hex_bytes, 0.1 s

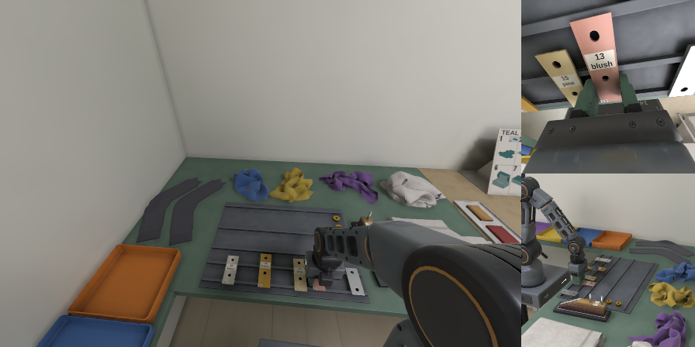R 173 602 283, 0 100 0, 100 0 -7, 35. Base. Camera 628, 0 60 80, 100 0 0

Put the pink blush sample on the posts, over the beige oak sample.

80080079C800800800B32800800800
